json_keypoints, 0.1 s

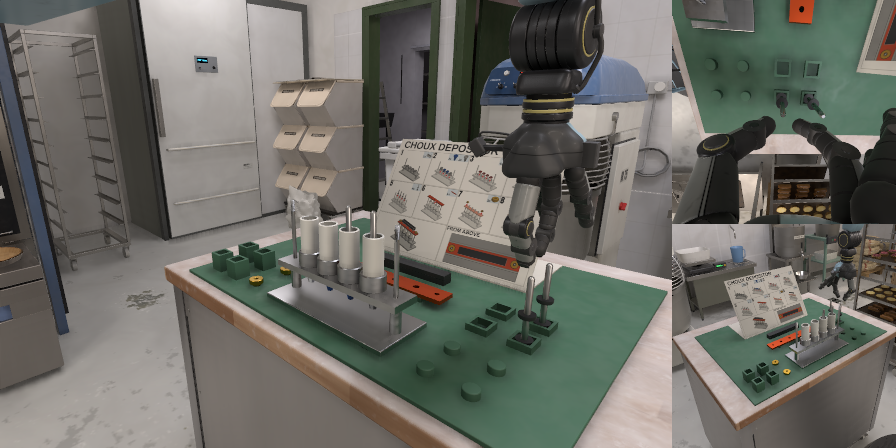R 610 -159 1070, 5 -1 -100, 98 -18 5, 22, tips 0 -24 175, 30 124 157, 0 22 178, -30 124 157. Camera -15 -260 1277, 78 56 -28, 58 -82 -2
{"arm": {"points": [603.8, -157.8, 1190.0, 589.2, -154.8, 1069.1, 630.3, -162.5, 1071.2], "thumb": [0.0, -23.6, 175.4], "index": [30.3, 124.4, 157.0], "middle": [0.0, 21.6, 177.7], "ring": [-30.3, 124.2, 157.3]}}

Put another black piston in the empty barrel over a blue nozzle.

{"arm": {"points": [602.9, -159.0, 1174.6, 588.9, -156.5, 1053.6, 630.5, -164.3, 1056.1], "thumb": [0.0, -23.8, 175.2], "index": [30.3, 124.7, 156.8], "ring": [-30.3, 124.5, 157.0]}}
